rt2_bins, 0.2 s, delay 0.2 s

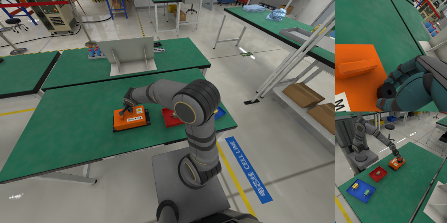R 458 266 79, 0 0 -100, 88 47 0, 24, tips 11 21 104, 17 57 105, 3 59 104. Base. Head -14 54. Camera 10 142 623, 57 -14 -81, -24 -97 0

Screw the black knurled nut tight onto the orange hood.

0 129 128 128 128 128 44 227 128 128 128 128 128 128 128 128 128 128 128 128 128 128
